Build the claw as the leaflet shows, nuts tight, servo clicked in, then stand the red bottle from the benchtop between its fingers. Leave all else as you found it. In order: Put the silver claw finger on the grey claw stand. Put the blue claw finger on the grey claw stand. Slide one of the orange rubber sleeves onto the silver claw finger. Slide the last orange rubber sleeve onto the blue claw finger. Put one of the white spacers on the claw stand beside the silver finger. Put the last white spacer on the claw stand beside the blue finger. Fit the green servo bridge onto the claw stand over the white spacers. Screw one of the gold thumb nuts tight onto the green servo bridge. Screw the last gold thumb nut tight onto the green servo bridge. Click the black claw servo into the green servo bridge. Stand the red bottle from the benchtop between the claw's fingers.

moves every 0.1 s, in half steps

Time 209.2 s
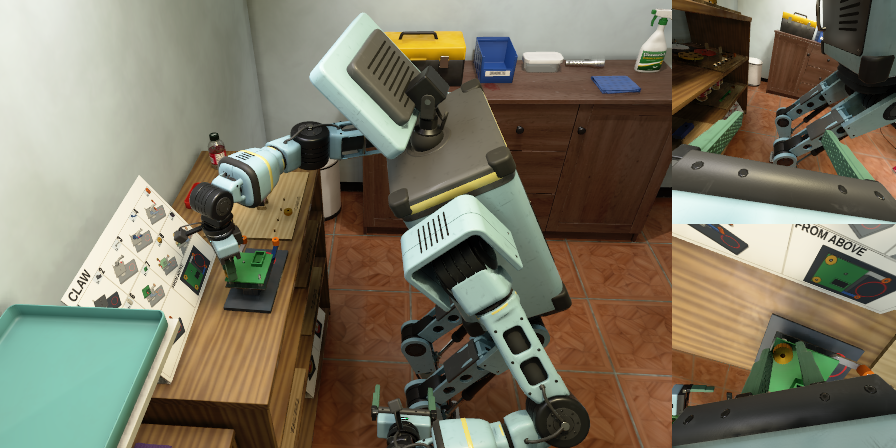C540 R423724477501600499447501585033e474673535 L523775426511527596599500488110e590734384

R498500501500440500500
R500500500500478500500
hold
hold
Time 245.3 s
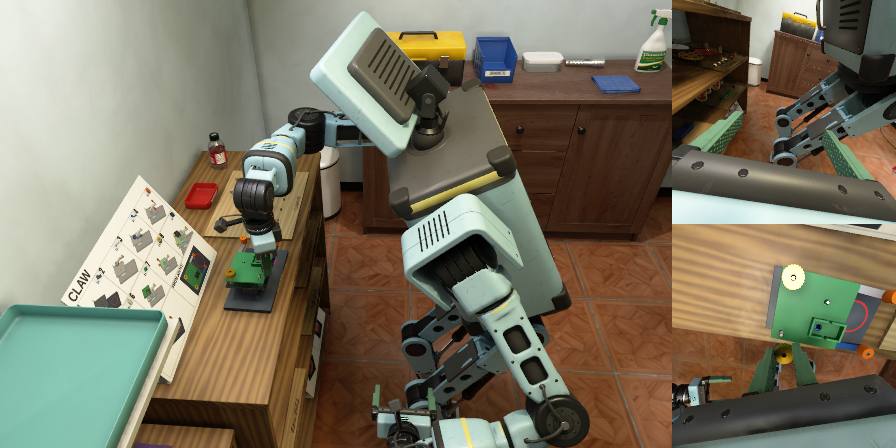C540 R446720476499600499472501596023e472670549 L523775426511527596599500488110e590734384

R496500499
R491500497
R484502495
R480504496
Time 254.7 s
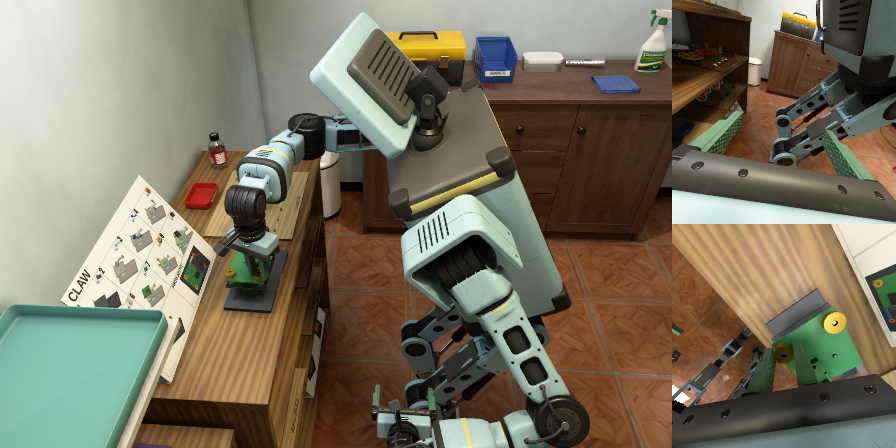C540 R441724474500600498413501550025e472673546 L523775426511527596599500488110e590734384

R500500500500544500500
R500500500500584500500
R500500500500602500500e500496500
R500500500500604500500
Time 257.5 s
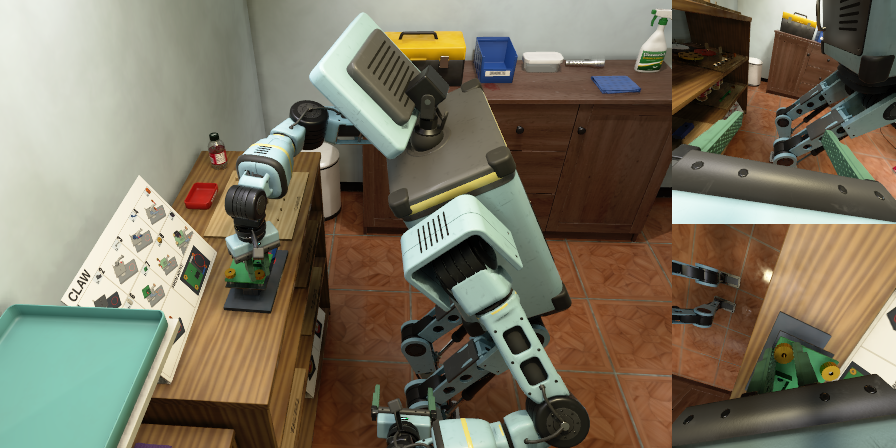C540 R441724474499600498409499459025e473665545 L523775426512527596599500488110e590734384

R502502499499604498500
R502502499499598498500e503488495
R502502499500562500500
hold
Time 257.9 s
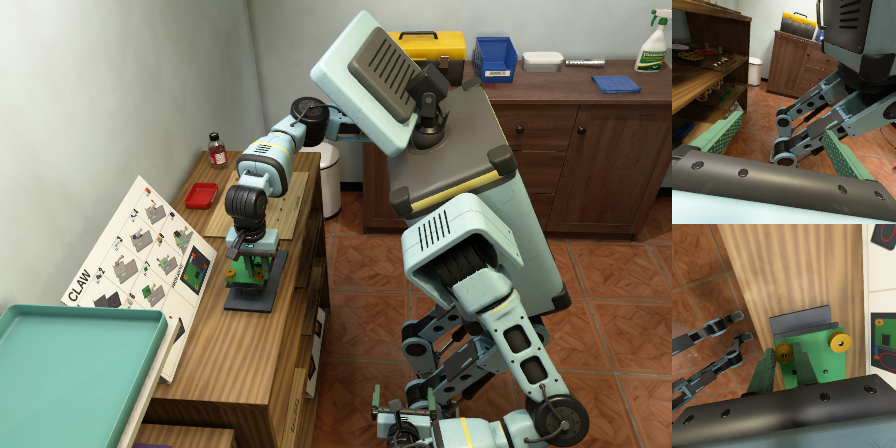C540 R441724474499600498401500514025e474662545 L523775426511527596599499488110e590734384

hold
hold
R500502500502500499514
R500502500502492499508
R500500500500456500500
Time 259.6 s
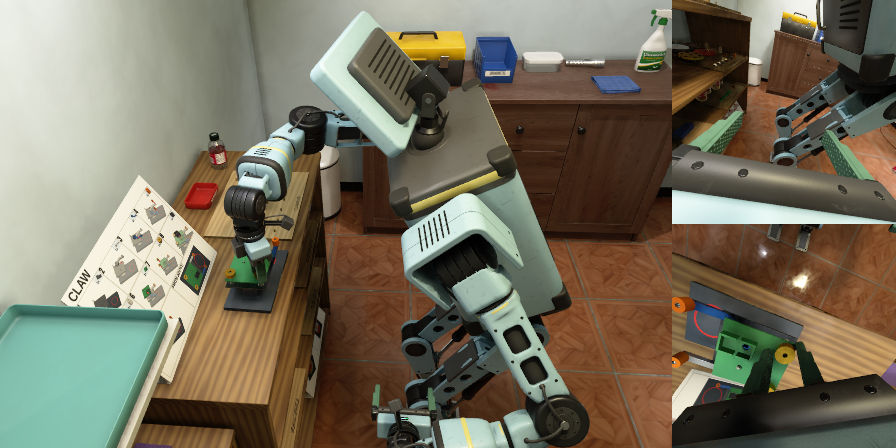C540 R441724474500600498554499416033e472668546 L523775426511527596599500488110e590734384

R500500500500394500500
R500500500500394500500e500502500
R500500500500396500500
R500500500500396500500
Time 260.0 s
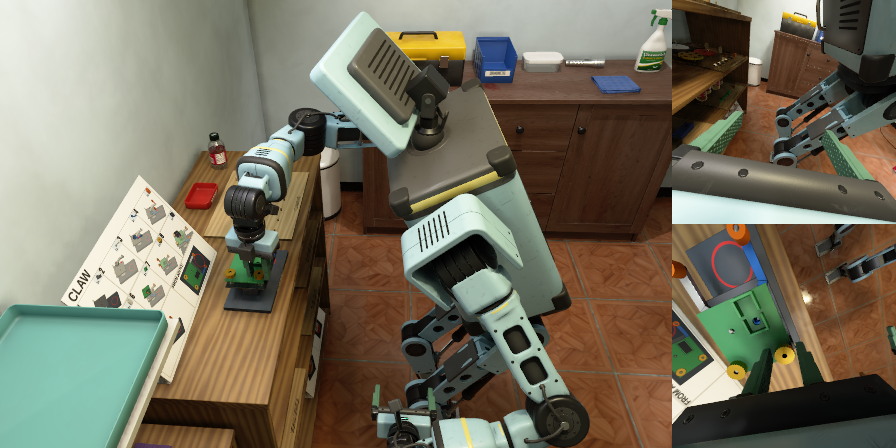C540 R441724475500600499598500479033e472670546 L523775426512527596599500488110e590734384

R500502500500396500500
R500500500498396501500e499502503
R500500500498396501500
R500500500501396502500
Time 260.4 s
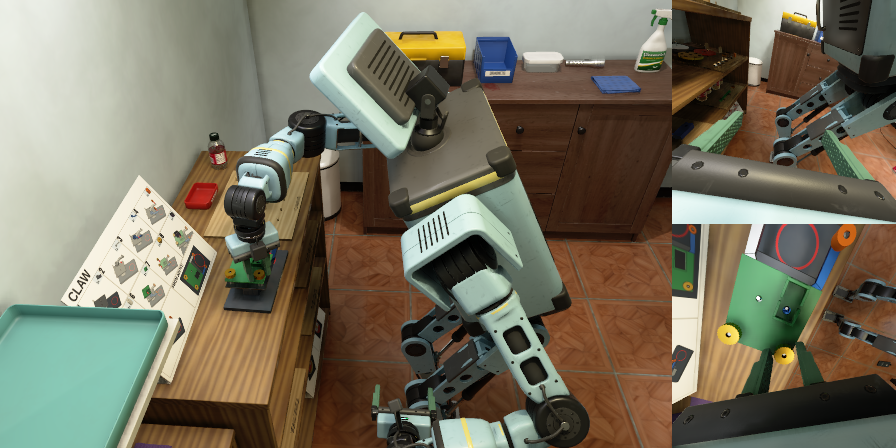C540 R441724475500600498584501555033e472671546 L523775426512527596599500488110e590734384

R500500500501396502500e500502500
R500500500500394500500
R500500500500396500500
R500500500500396500500e500502500
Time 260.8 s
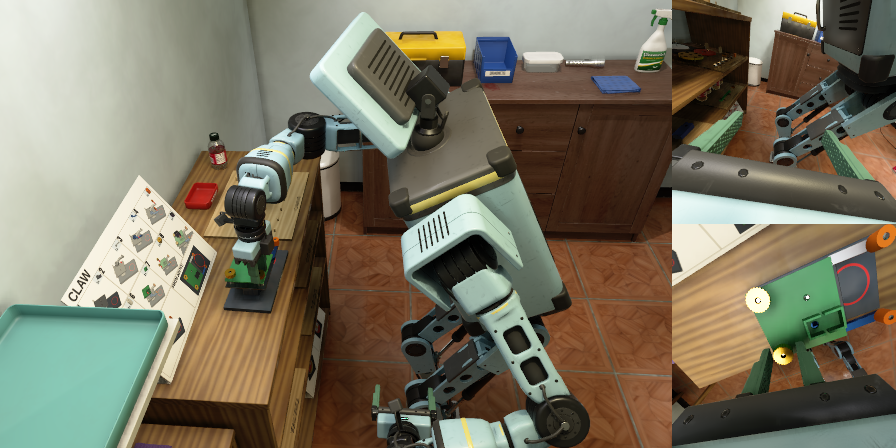C540 R441724475500600498520502598033e472673546 L523775426512527596599500488110e590734384

R500500500500396500500
R500500500500396500500
R500502500500396500500e500502500
R500500500500394500500
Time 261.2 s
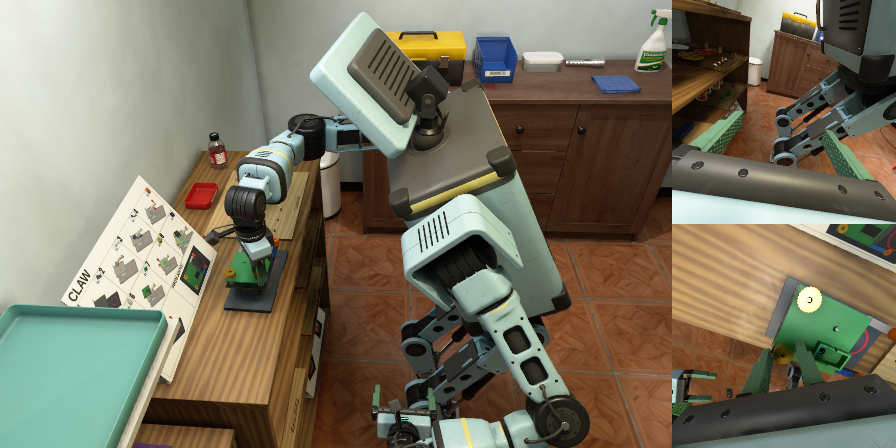C540 R441725475500600499445501584033e472673546 L523775426512527596599500488110e590734384

R500498500500402500500
R500500500500440500500
R500500500498478501500
hold
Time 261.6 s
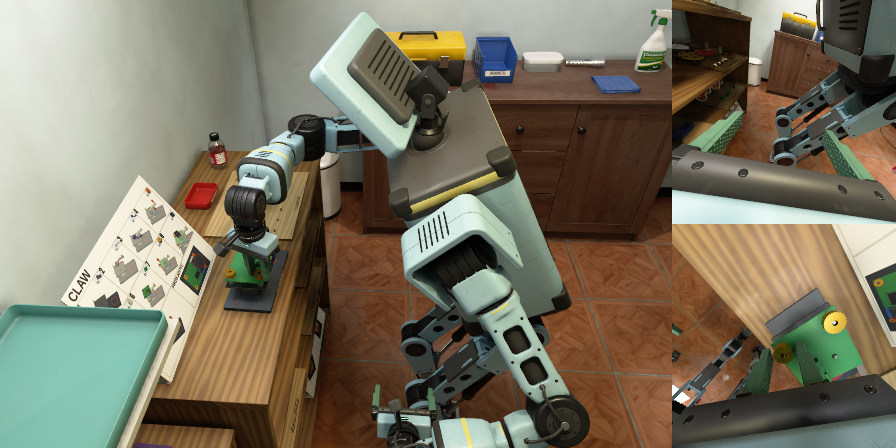C540 R441724475500600498413501549033e472674546 L523775426511527596599500488110e590734384

hold
R498500501500502500479
hold
R500500500
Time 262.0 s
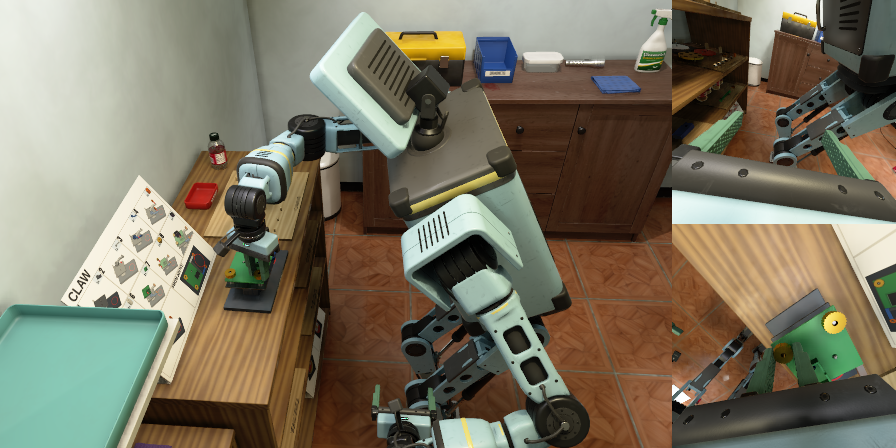C540 R441724475500600498413501549024e472674546 L523775426511527596599500488110e590734384

hold
R498500501500508500500
R498500501502544499500e501492497
R498500501502582499500
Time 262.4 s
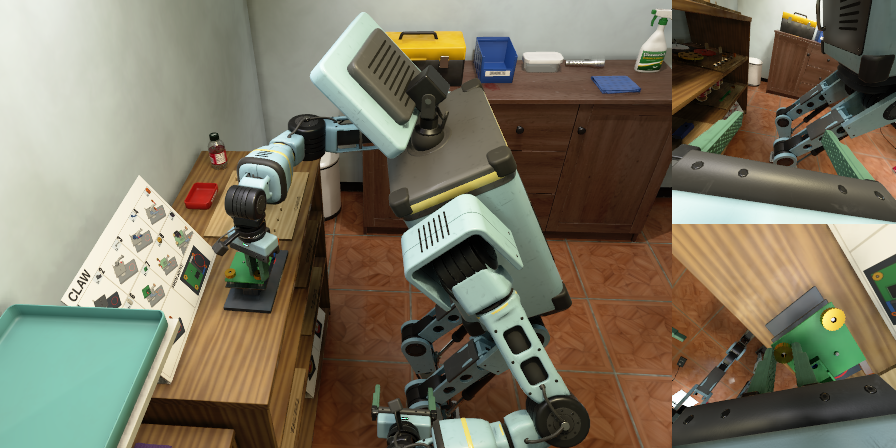C540 R441724475500600498421501561023e472673546 L523775426511527596599500488110e590734384

R498500501500600500500
R498500501500606500500e500494500
R498500501500606500500
R498500501500606500500
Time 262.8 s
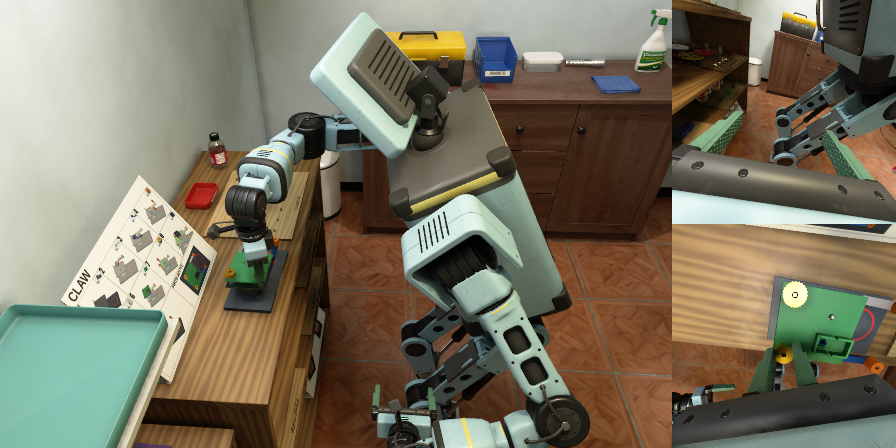C540 R441725474500600498475502597023e472673546 L523775426511527596599500488110e590734384

R498500501502606499500e501494497
R498500501502606499500
R498500501500606500500
R498500501500606500500e500496500
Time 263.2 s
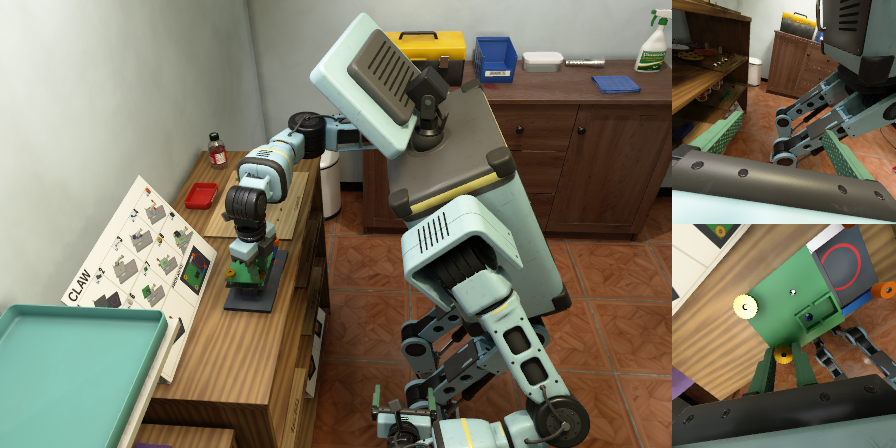C540 R441725474500600498559502580023e472672546 L523775426511527596599500488110e590734384

R498500501500606500500
R498500501500606500500e501490497
R498500501499606498500
R499500503499606498500
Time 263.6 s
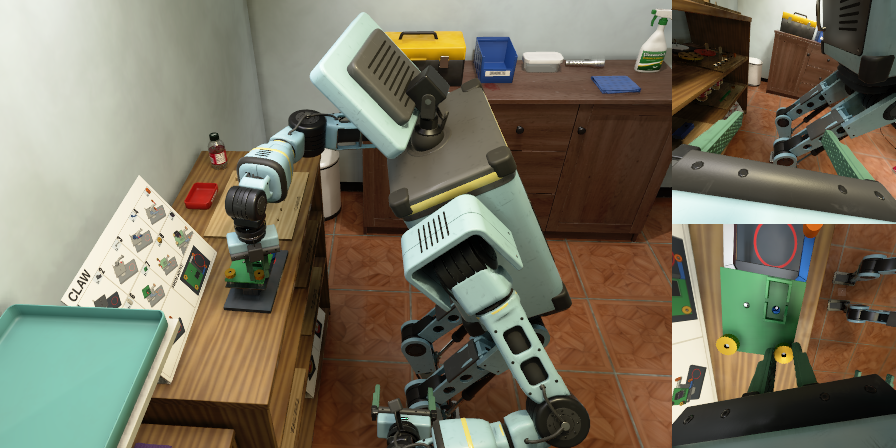C540 R441725474499600498597501524023e472671546 L523775426511527596599500488110e590734384

R501500502500604500500e500494500
R501502502500604500500
R501502502499606498500e499494498
R501502502499606498500
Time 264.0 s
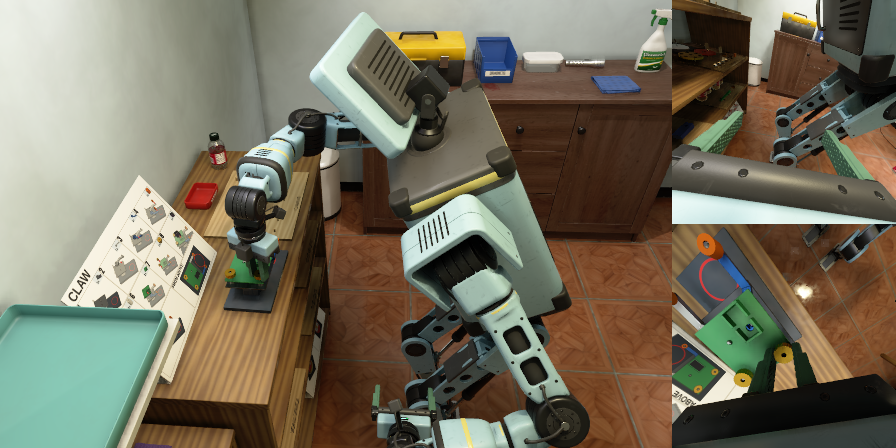C540 R441725474499600498580499440023e472670546 L523776426512527596599500488110e590734384

R501502502499604498500e499494498
R500502500499604498500
R500502500499606498500e501492497
R502502499499606498500
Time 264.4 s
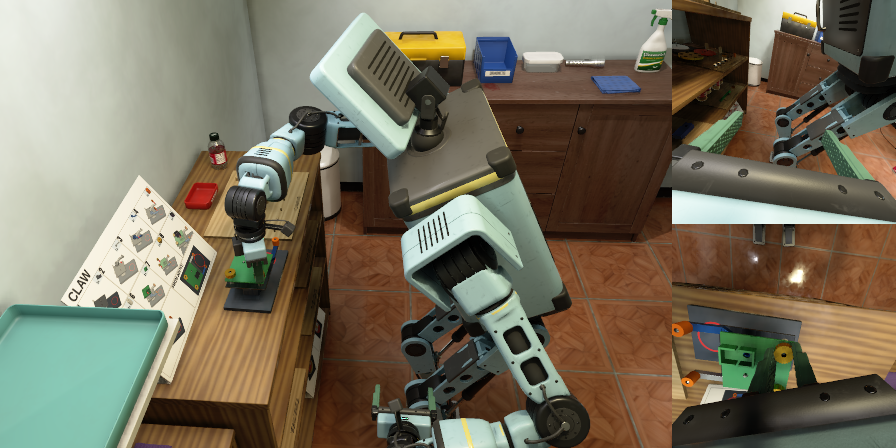C540 R441725474499600498523499403023e473668546 L523775426511527596599500488110e590734384

R502502499499604498500
R502502499499604498500e501490497
R502502499500604500500
R502502499500604500500
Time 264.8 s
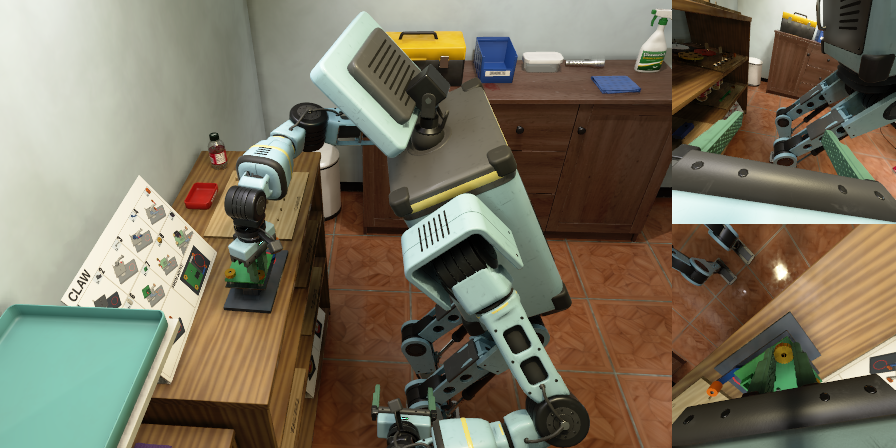C540 R441725474500600499439499421023e473666545 L523775426511527596599500488110e590734384

R502502499500604500500
R501502497500604500500e503486497
R501502497500604500500
R499502498500598500500
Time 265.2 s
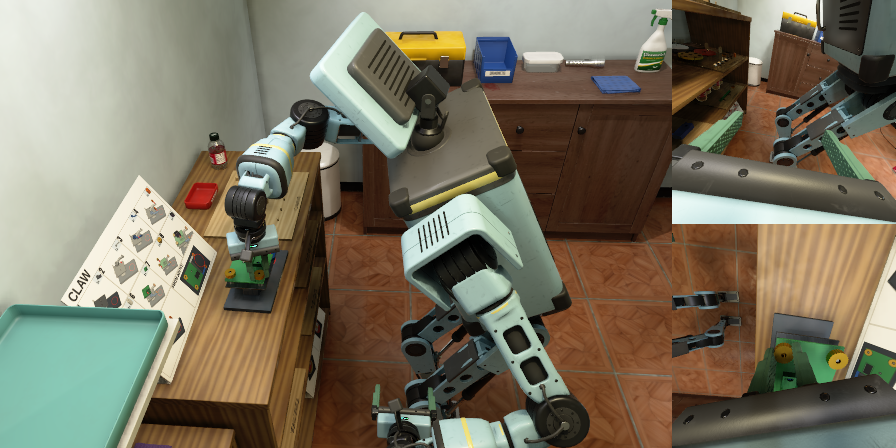C540 R441725474500600499401499487023e473664545 L523775426512527596599500488110e590734384

R499502498500560500500
R499502498500522500500
hold
hold
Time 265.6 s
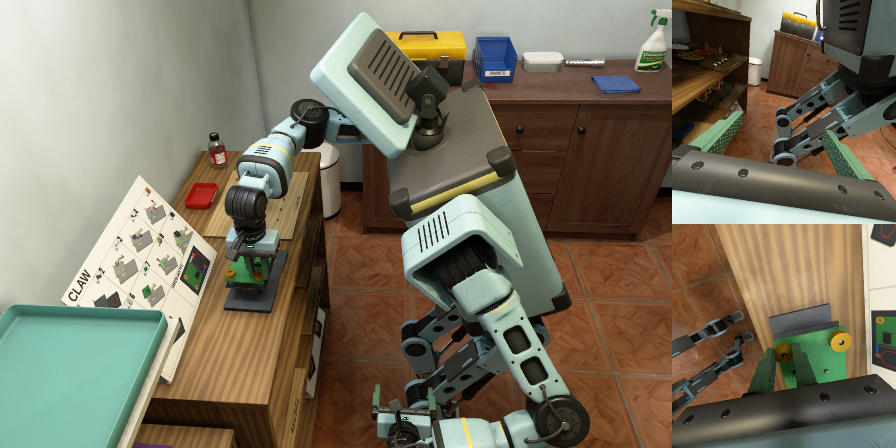C540 R441725474500600499401500515023e473664545 L523775426511527596599500488110e590734384

R499502498500498500514
R499502498500498500510
R500502500
hold
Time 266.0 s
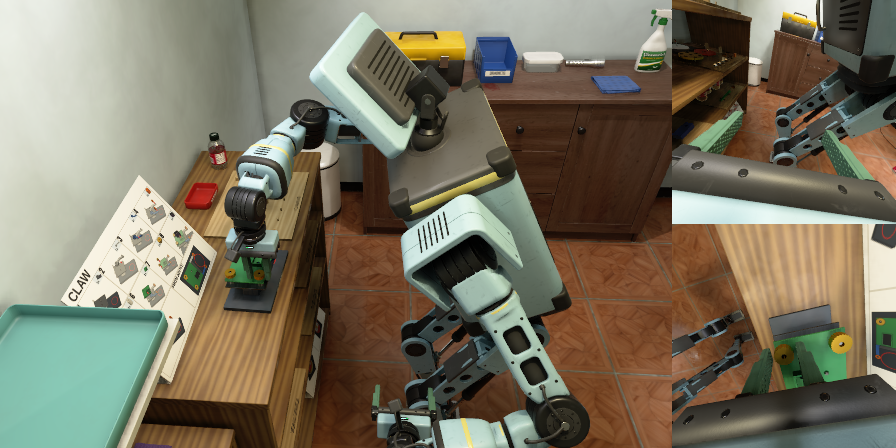C540 R441725474500600499401500514033e473664545 L523775426511527596599500488110e590734384

R501498502500492500500
R500500500500456500500
R500500500500416500500e499506503
R500500500499398498500
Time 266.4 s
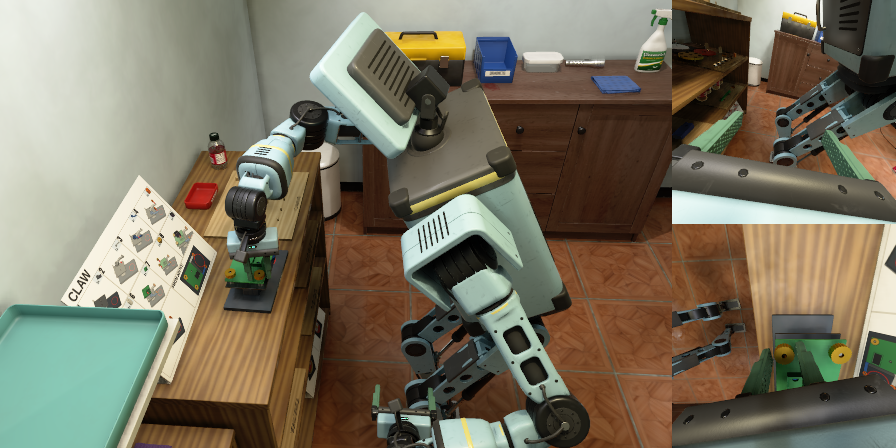C540 R441725474500600499400500491033e473665545 L523775426512527596599500488110e590734384

R500498500500396500500e499508503
R500500500500396500500
R500500500500396500500e499508503
R500502500500396500500
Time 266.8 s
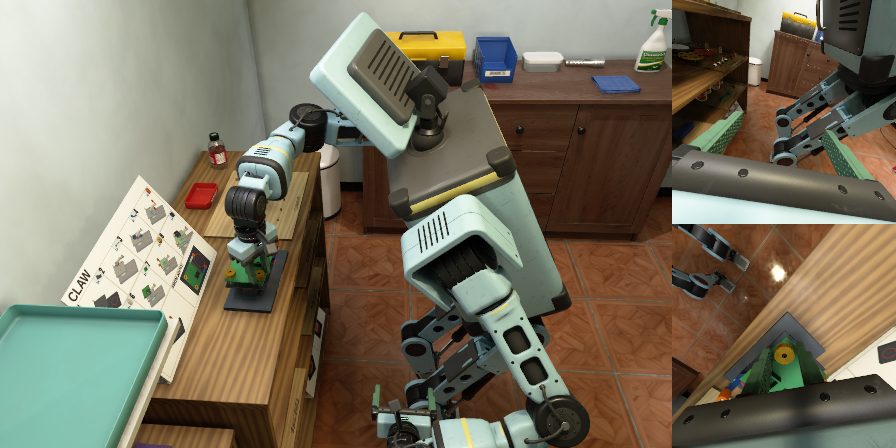C540 R441725474500600499443499418033e473667546 L523776426512527596599500488110e590734384

R500500500500396500500e500504500
R500500500500396500500
R499500498500394500500
R500502500500394500500
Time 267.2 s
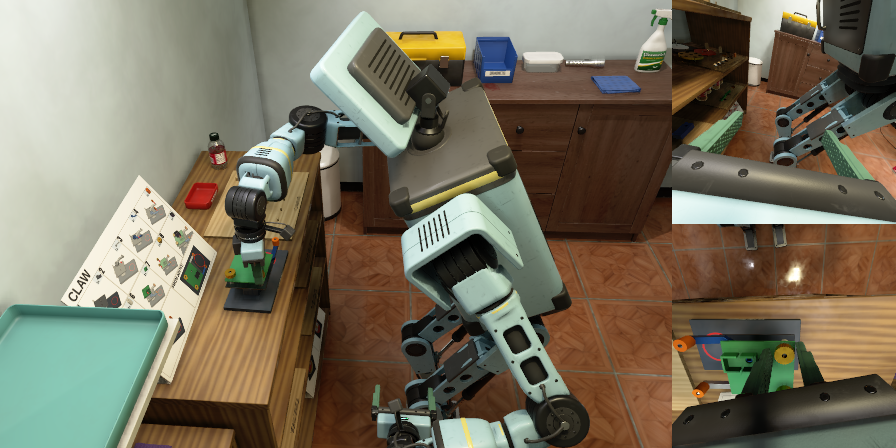C540 R441725474500600499519499402033e472669546 L523776426511527596599499488110e590734384

R500498500500396500500e500500500
R500500500500396500500
R500500500500396500500
R500500500500396500500
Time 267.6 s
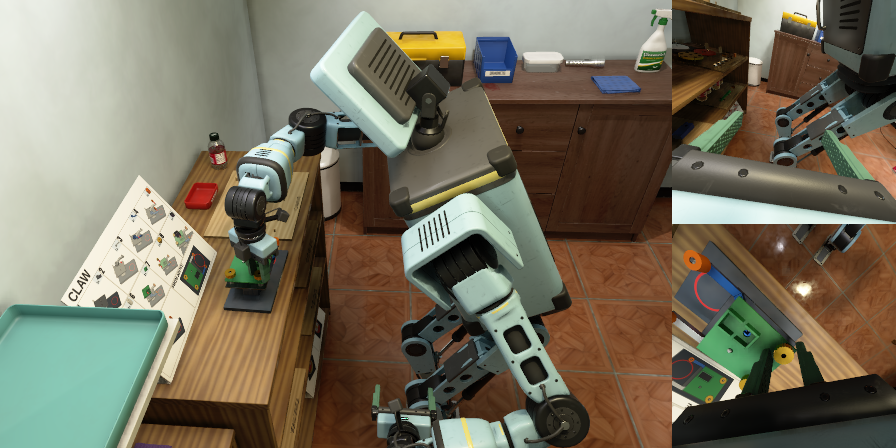C540 R441725474500600498577499436033e472670546 L523775426511527596599500488110e590734384

R500500500500396500500e499500498
R500500500500394500500
R500500500500394500500
R500500500500396500500
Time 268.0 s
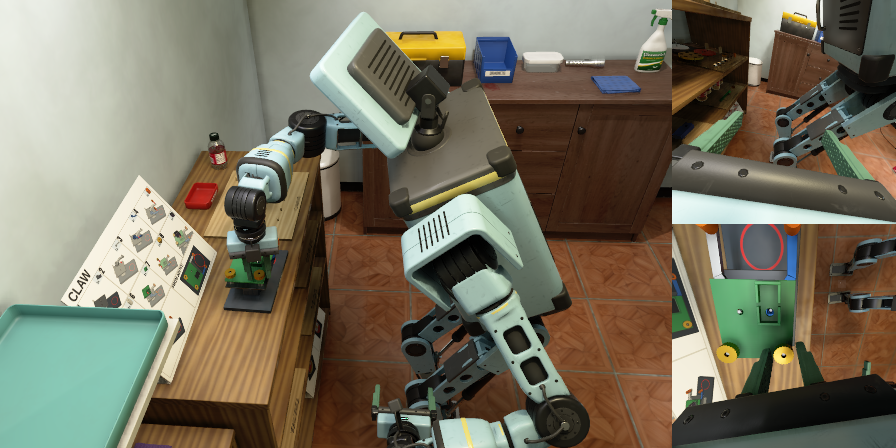C540 R441725474500600498600500510033e472671546 L523775426511527596599500488110e590734384

R500500500500396500500e500502500
R500500500498396501500
R500500500498396501500
R500500500500396500500e501504502
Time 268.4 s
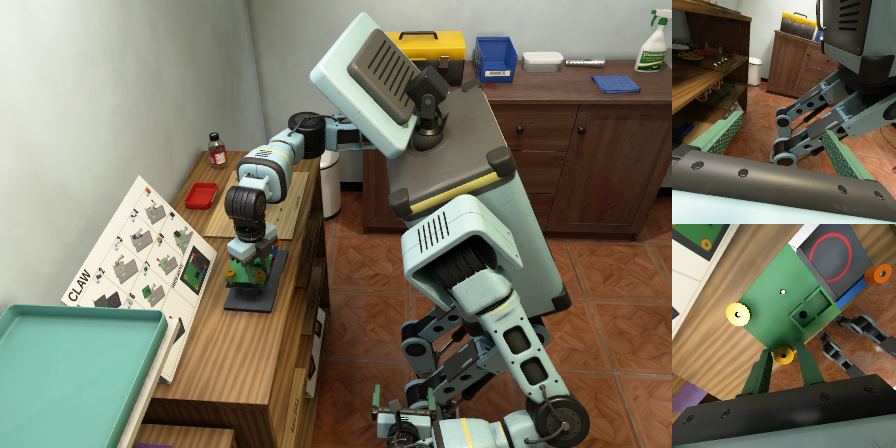C540 R441725474500600498556502583033e472673546 L523775426511527596599500488110e590734384

R500500500501396502500
R500500500501394502500e500500500
R500500500500394500500
R500500500500396500500
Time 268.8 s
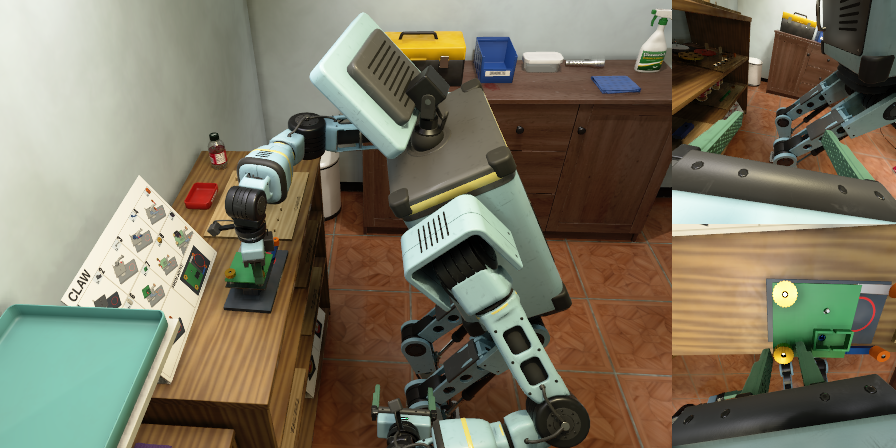C540 R441725474500600499480501598033e472673546 L523775426511527596599500488110e590734384

R500502500500396500500e500502500
R500500500500396500500
R499498498500402500500
R500500500500438500500
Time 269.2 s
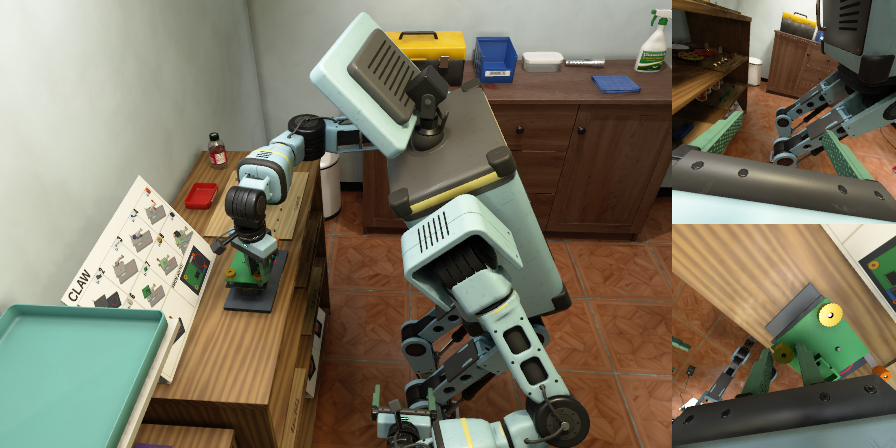C540 R441725474500600499423501563033e472674546 L523775426512527596599500488110e590734384

hold
hold
hold
R500500500500500500479
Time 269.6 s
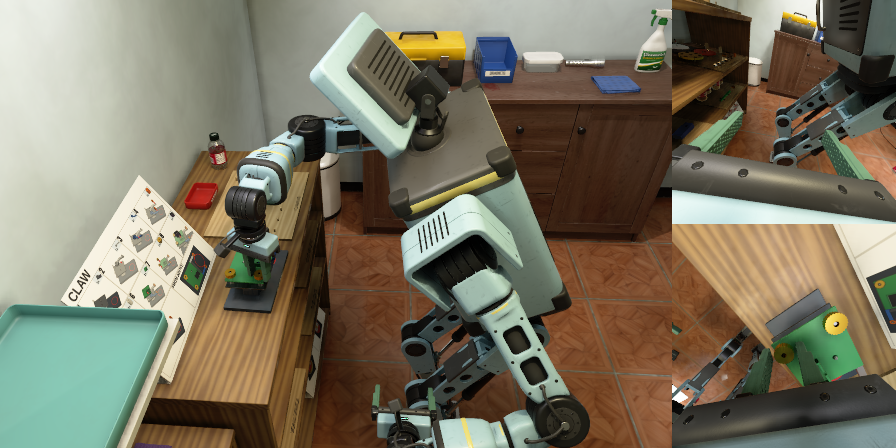C540 R441725474500600499413500549033e472674546 L523775426511527596599500488110e590734384

hold
R498500501
hold
R498500501500524500500e500494500
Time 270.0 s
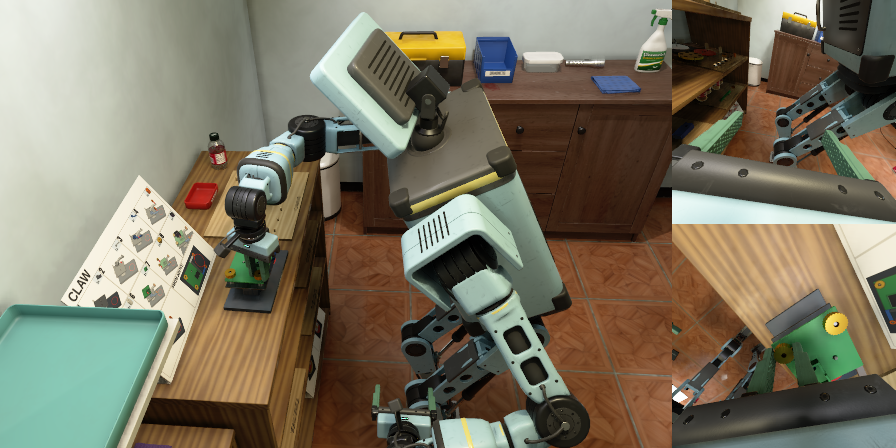C540 R441725474500600499413501550025e472674546 L523775426511527596599500488110e590734384

R498500501500566500500
R498500501500594500500
R498500501500604500500e500496500
R498502501500606500500
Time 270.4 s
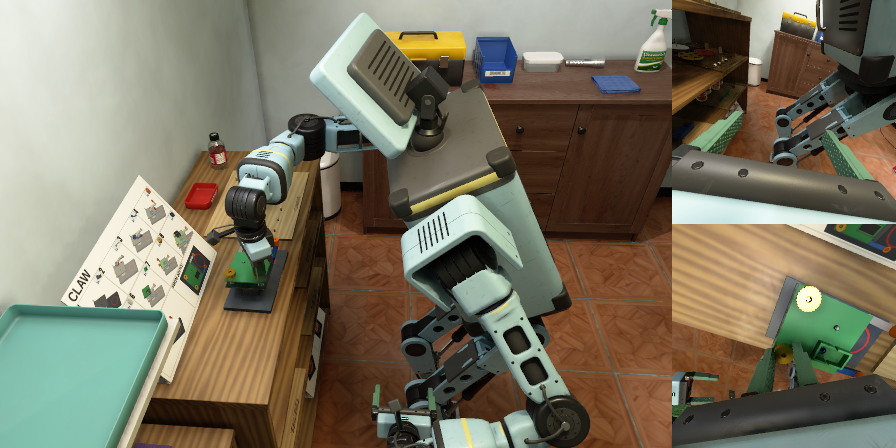C540 R441725474500600499465501594025e472673546 L523775426511527596599500488110e590734384

R498502501500606500500e500496500
R498502501500606500500
R498502501500606500500e501496504
R498502501500606500500
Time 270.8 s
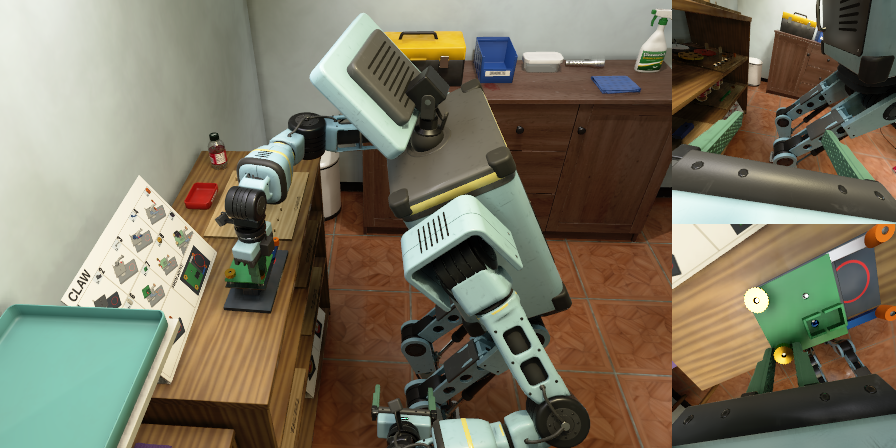C540 R441725474500600499542501591025e472673546 L523775426511527596599500488110e590734384

R498502501500606500500e501496504
R498502501500606500500
R498502501500606500500e503490501
R498502501500606500500
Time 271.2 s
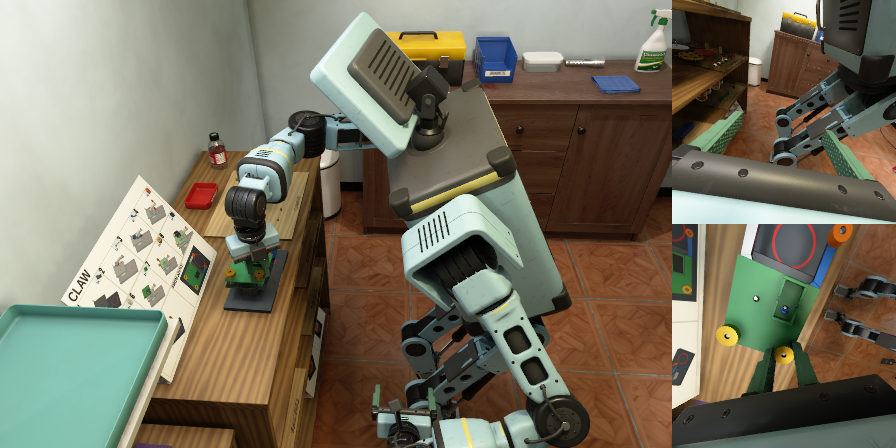C540 R441725474500600498590501543025e472671546 L523775426511527596599500488110e590734384

R499502503500604500500
R499502503500604500500
R499502503500604500500e499490498
R499502503500604500500
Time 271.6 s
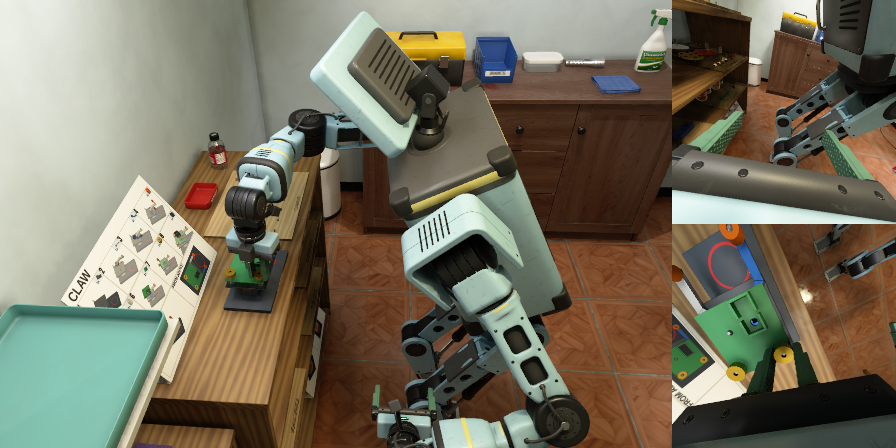C540 R441725474500600498591500458025e472670546 L523776426511527596599500488110e590734384

R499502503500606500500
R499502503500606500500
R499502503500604500500e500492500
R499502503500604500500
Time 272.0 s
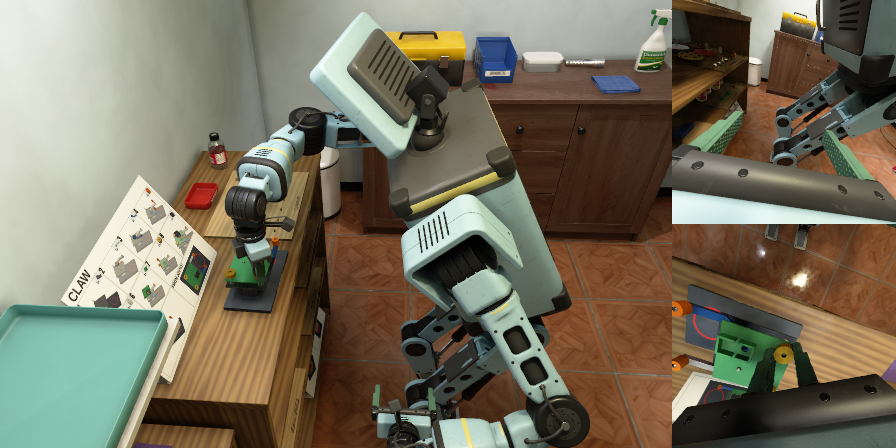C540 R441725474500600498543499410025e472669546 L523775426512527596599500488110e590734384

R499502503500604500500
R499502503499606498500e501488497
R501502502499606498500
R499502503500604500500
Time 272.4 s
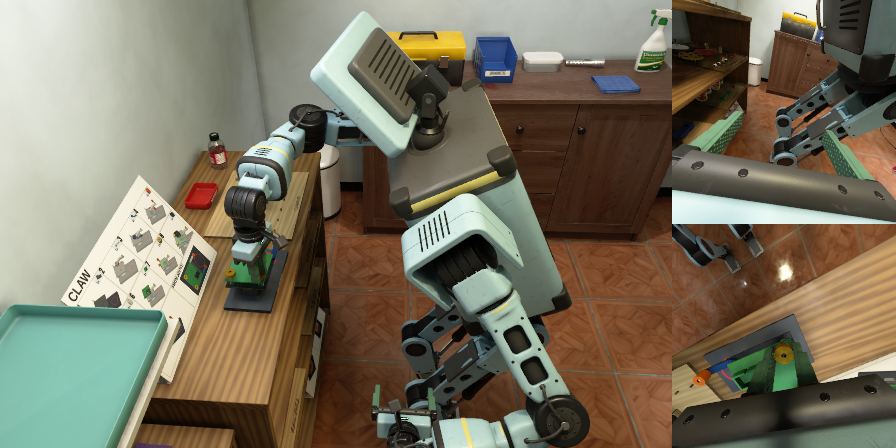C540 R441725474500600498457498410025e473667546 L523775426511527596599500488110e590734384

R499502503500604500500
R499502503500604500500e499492498
R499502503500606500500
R499502503502606499500e504486499
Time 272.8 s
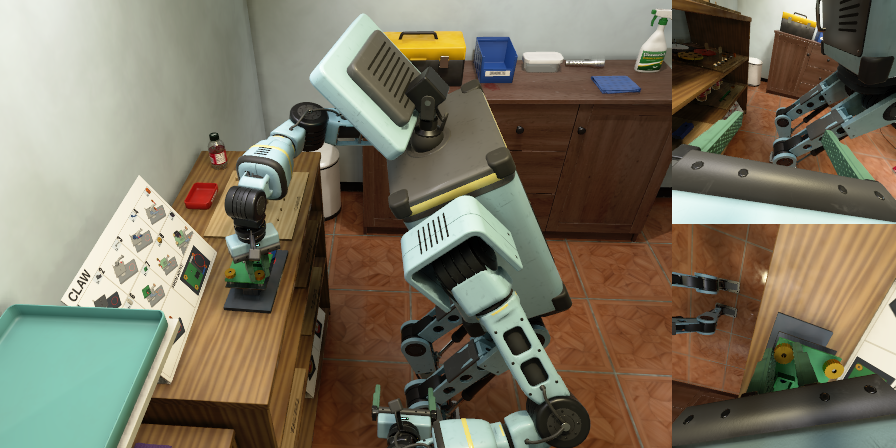C540 R441725474500600498406499467025e473666546 L524775426511527596599500488110e590735384

R499502503502604499500
R499502503502580499500
R498502501500540500500
hold
